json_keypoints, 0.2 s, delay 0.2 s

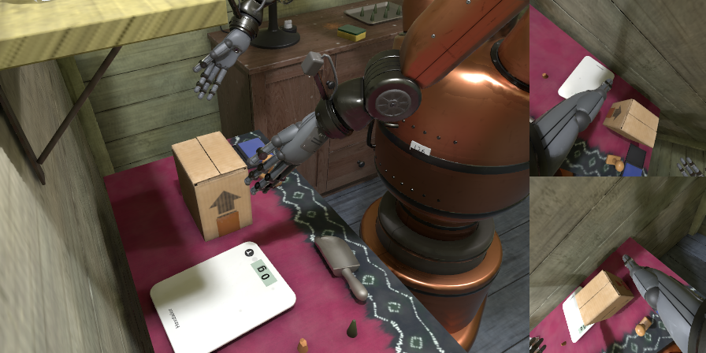R 509 -210 262, 40 85 -33, 55 -52 -66, 23, tips 47 87 62, 23 118 85, 4 129 85, -15 122 82. L 533 33 268, 23 -94 -25, -61 -34 72, 24, tips 46 -87 62, 22 -118 85, 4 -129 85, -15 -122 82. Camera 763 527 624, -32 -71 -63, -89 45 -4
{"right": {"points": [460.6, -312.2, 301.9, 497.3, -198.8, 276.3, 521.0, -221.2, 247.9], "thumb": [46.7, 87.5, 62.2], "index": [22.6, 117.7, 84.9], "middle": [4.1, 128.9, 85.3], "ring": [-14.7, 121.8, 82.2]}, "left": {"points": [505.2, 145.5, 298.4, 520.0, 25.3, 284.0, 546.6, 40.3, 252.6], "thumb": [46.3, -87.1, 62.4], "index": [22.5, -117.8, 84.8], "middle": [3.8, -129.3, 85.1], "ring": [-15.2, -121.6, 82.2]}}

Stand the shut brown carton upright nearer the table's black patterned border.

{"right": {"points": [519.6, -308.0, 294.9, 536.4, -189.3, 272.5, 553.6, -206.4, 236.6], "thumb": [46.7, 87.5, 62.1], "index": [22.9, 119.9, 81.8], "middle": [4.1, 128.9, 85.2], "ring": [-15.1, 121.7, 82.4]}, "left": {"points": [531.6, 90.2, 290.1, 540.2, -29.9, 270.6, 558.1, -14.8, 234.0], "thumb": [46.6, -87.1, 62.1], "index": [22.8, -120.0, 81.8], "middle": [3.0, -128.5, 85.3], "ring": [-15.2, -121.7, 82.2]}}
